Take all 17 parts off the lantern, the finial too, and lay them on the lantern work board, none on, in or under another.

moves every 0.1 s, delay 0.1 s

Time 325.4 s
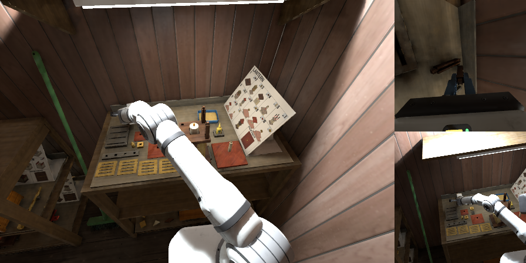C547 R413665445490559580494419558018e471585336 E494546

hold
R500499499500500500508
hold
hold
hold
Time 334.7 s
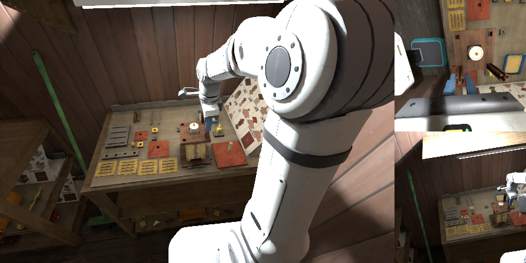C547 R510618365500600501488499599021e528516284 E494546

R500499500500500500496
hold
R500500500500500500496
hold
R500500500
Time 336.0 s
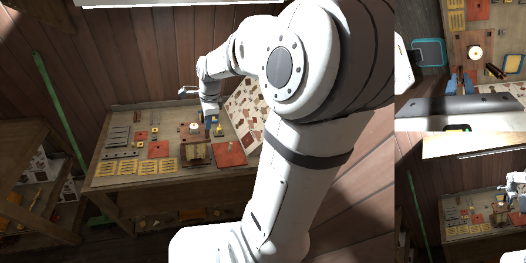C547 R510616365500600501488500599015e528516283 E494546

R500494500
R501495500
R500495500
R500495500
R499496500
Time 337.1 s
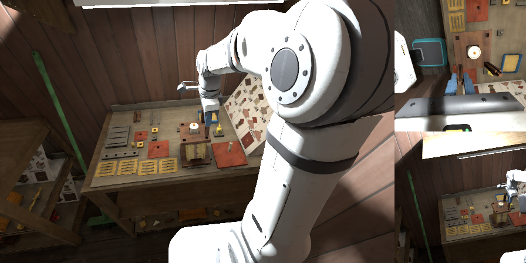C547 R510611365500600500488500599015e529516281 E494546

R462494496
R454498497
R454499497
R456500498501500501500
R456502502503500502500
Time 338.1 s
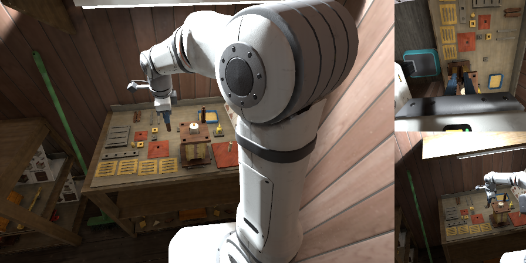C547 R470610368499599514488486598015e518518287 E494546

R470511531512500502500
R472514535511499502500
R473516536511499502500
R474517535511500502500
R475516535512500502500
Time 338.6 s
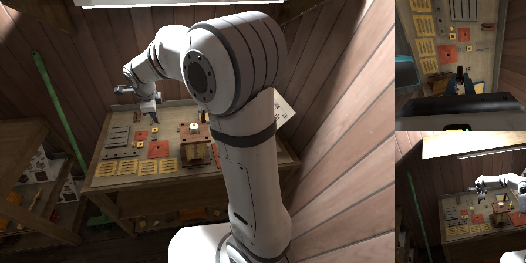C547 R455616384496594534488466593015e508523296 E494546

R475516536512500502500
R476516538511500502500
R476517539511500502500
R476518538511500501500
R476518537511500501500
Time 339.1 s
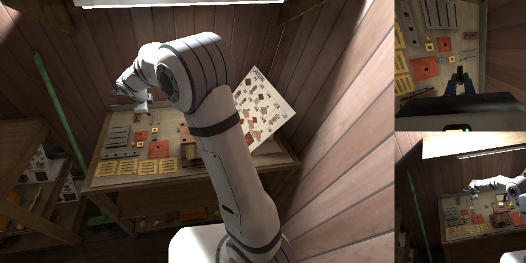C547 R442624402493586551489448585015e497532308 E494546

R477518537511500502500
R479520538511500502500
R481521538511500501500
R482523537511500501500
R482524536511500502500
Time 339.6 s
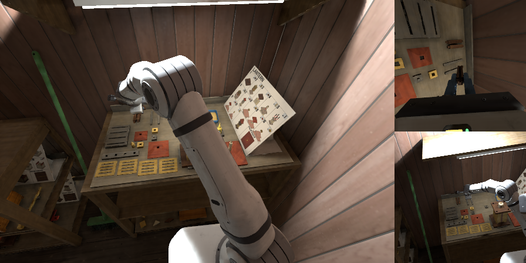C547 R430635421492575566490434574015e486546320 E494546

R483524536511500502500
R483524537510500501500
R485526534509500501500
R488528529508500501500
R493530520506500501500
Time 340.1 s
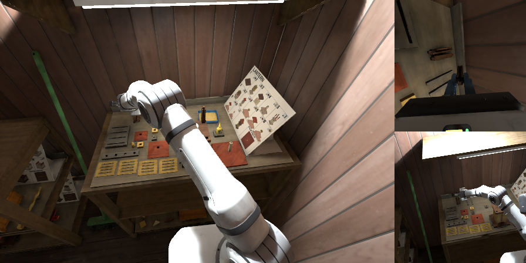C547 R421647439491563577492422562015e478565331 E494546

R497530513
R500525507
R501518504
R501510502
hold
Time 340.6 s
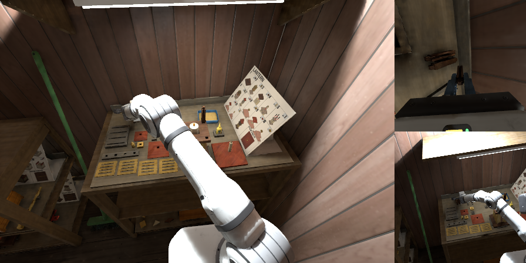C547 R419661445490559580493419558015e474578336 E494546

hold
hold
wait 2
R500501500
R500502500
R501503500
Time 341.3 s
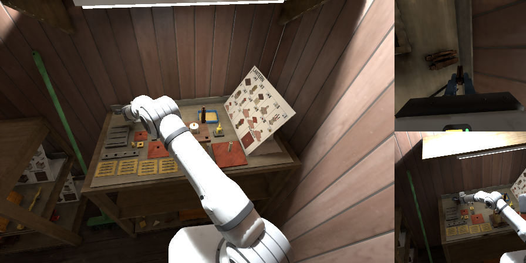C547 R419662445490559580493419558015e474579336 E494546

R501502500
R501502500
R500502500
R500503500
R500502501
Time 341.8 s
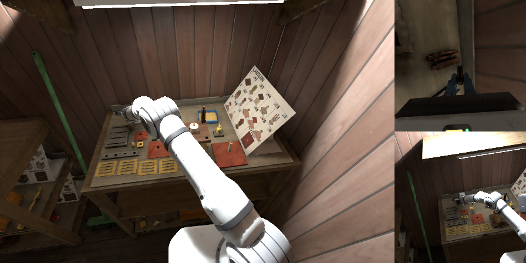C547 R419664445490559580493419558015e474580337 E494546

R500502501
R499502500
R499502499
R500502499
R501503499
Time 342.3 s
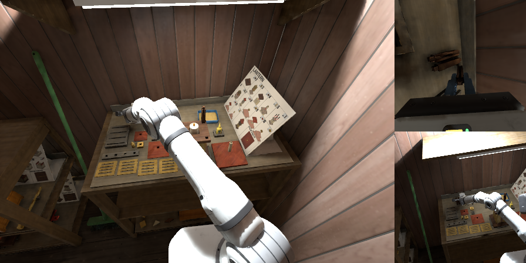C547 R419665446490558581493419558015e474581337 E494546

R500503500
R500500500500500500500
hold
hold
hold
hold
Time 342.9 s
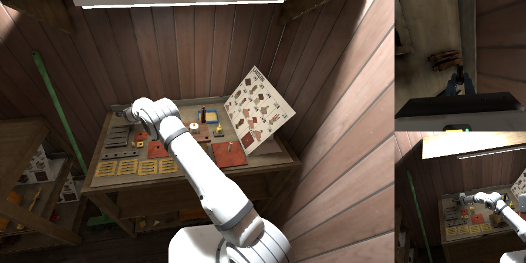C547 R419665446490558581493419558015e474581337 E494546

hold
R500500500500500500515
R500500500500500500512
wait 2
R500499500500500500513
hold
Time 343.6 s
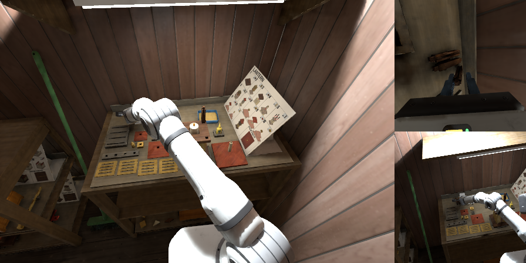C547 R419665446490558581493419558027e474581337 E494546

hold
hold
R500500499500500500512
hold
R500500500500500500515
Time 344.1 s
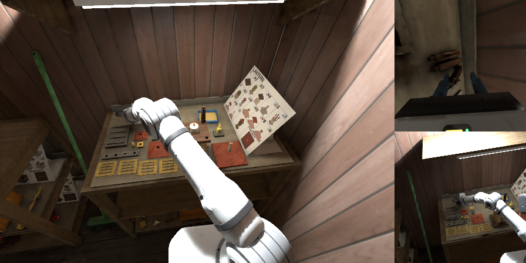C547 R419665445490558581493419558052e474581337 E494546

hold
R501499500500500500514
hold
R500499500500500500514
hold
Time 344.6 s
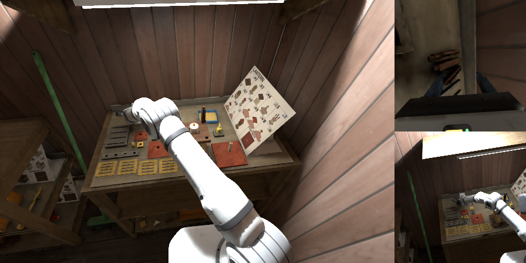C547 R419665446490558581493419558079e474581337 E494546

hold
R500500499
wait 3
R501499496
R501499492
R501498490
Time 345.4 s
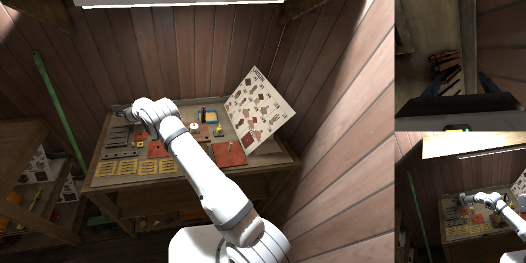C547 R419665445490558581493419558087e474581337 E494546

R501498490
R502499491
R502498492
R501494494
R500492495
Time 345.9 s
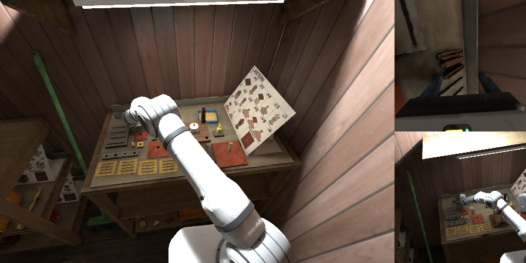C547 R420664440490558581493419558087e474576335 E494546

R500491497
R500491498
R501491498
R501492497
R500494497
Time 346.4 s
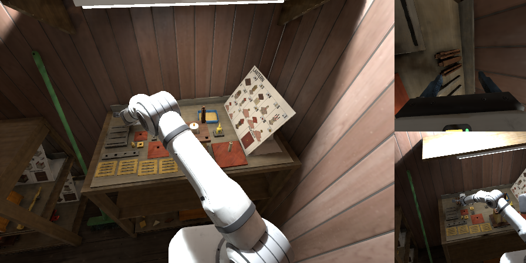C547 R420660439490558581493419558087e474573333 E494546

hold
R500499500
hold
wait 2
R501491496498500499500
R504481491496500499503
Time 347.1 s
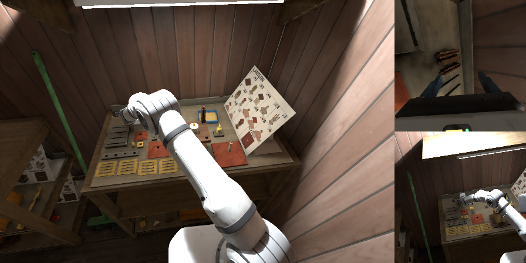C547 R420659438490558581493419558087e475571333 E494546

R508471485494500500500
R513469481492500499496
R521471480491500499500
R529476479490500499500
R535479479489500498500
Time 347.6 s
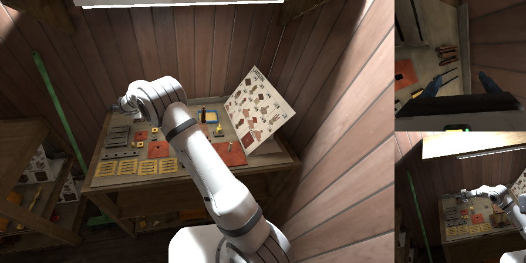C547 R425646431491567574492426566089e481558327 E494546

R536479479489500498496
R536479479489500498500
R535478478489500499496
R535477478489500498500
R535477478489501498496
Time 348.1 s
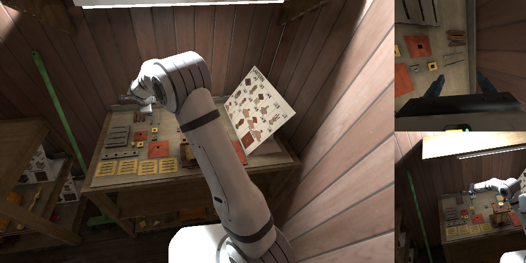C547 R442635420492579560490439579076e493541319 E494546

R535477478489501498500
R536478478489500498496
R536477478489500498500
R535477478489500498496
R535477478488500498500
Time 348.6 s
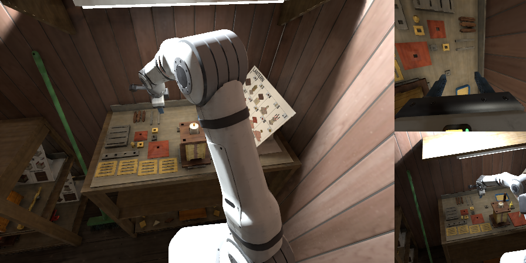C547 R460623409494589545489455588068e505530310 E494546

R535477478488500498496
R536479479489500498500
R537481480489500498496
R540487481488501498500
R544491483487501498496
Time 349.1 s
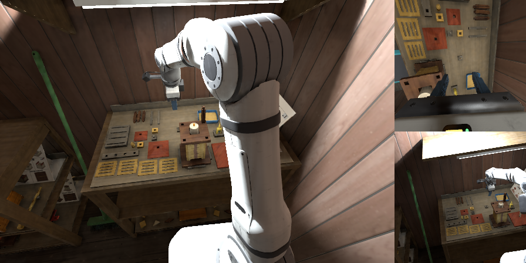C547 R477612398496596528488472595056e515524302 E494546

R546493484487500498500
R545492485487500498496
R544494486488500498500
R541499489489501498496
R529512494
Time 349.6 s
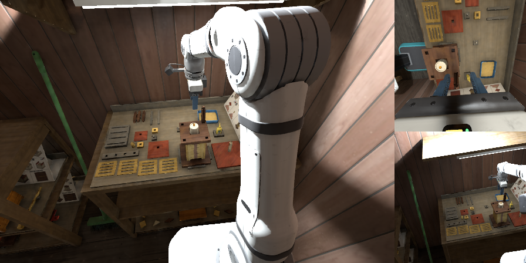C547 R500608389499600506488494599048e523522300 E494546

R516523499497500499496
R506524500
R502518500500500499496
R501509500500500500500
R500504500500500500496
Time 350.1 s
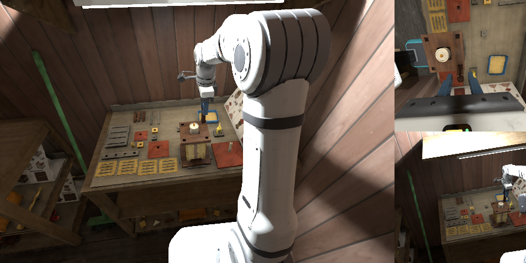C547 R508617388500600500488500599036e525523303 E494546

hold
R500500500500500500497
hold
R499499500
R498499500
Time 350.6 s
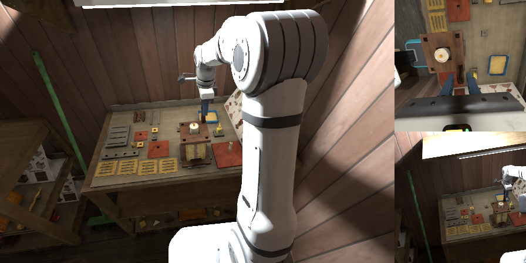C547 R508618388500600500488500599029e525523304 E494546

hold
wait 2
R500500500500500500496
hold
hold
R500500500500500500496
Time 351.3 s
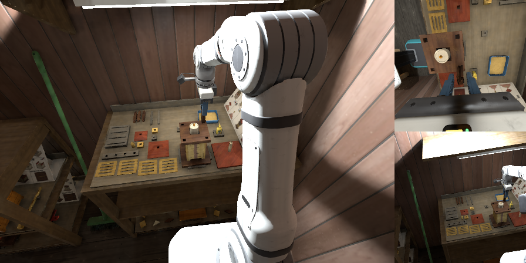C547 R508618388500600500488500599026e525523304 E494546

hold
R500500500500500500496
hold
R500500500500500500496
hold
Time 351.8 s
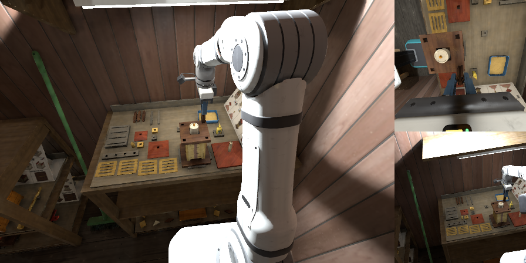C547 R508618388500600500488500599018e525523304 E494546

R500500499500500500496
hold
hold
R500500500
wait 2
R500499500
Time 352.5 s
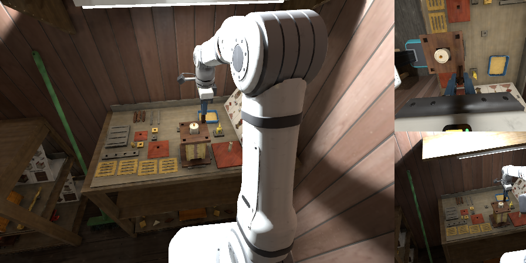C547 R508618388500600500488500599015e525523304 E494546

R500497500
R500495500
R500494500
R500494500
R500494500
R500495500
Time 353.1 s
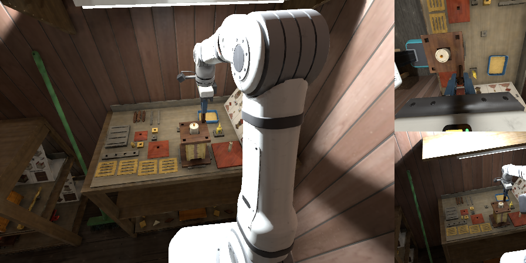C547 R507616388500600500488500599015e525523303 E494546

R500495500
R500495500
R500494500
R500495500
hold
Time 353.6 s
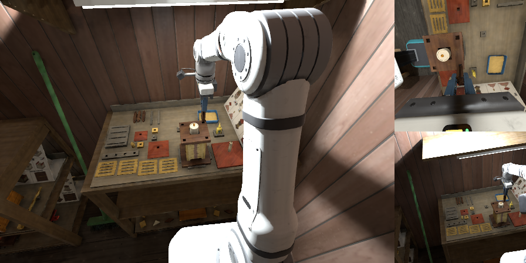C547 R507613388500600500488500599015e525523303 E494546

hold
hold
R494494501501500500500
R486490502503500500500
R472492505507500501500
R460498508510500502500
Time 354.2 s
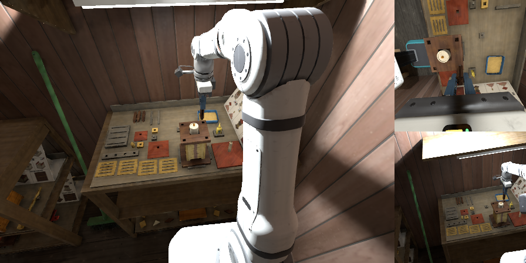C547 R505610389500600501488499599015e524522302 E494546

R455504512512500502500
R456508516513500502500
R460512519514500502500
R462516521515500502500
R462519523515499502500
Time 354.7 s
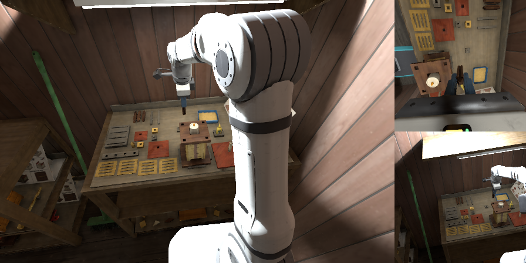C547 R484612395498598522488478597015e518523302 E494546

R462521524515499503500
R463521525515500503500
R464521524515500502500
R464521524515500502500
R464521524515500502500
